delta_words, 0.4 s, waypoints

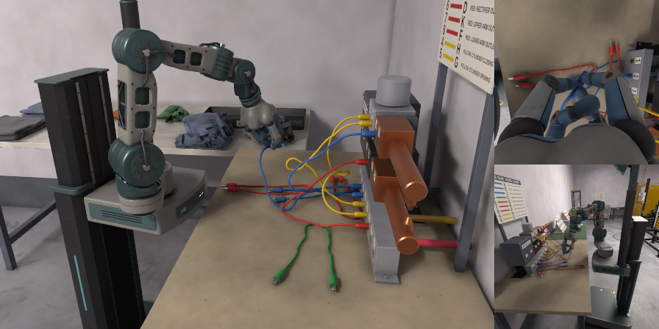R 62 438 1232, 34 90 26, 60 0 -80, 3, tips 0 -12 158, 27 0 159, 0 11 157, 23 0 98. Base. Camera 601, -1 38 93, 100 2 0

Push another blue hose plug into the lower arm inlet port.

R right 1 up 22 near 81 tipnear 1 cw 15 close 3t500514492i497500499m500489494r500500501
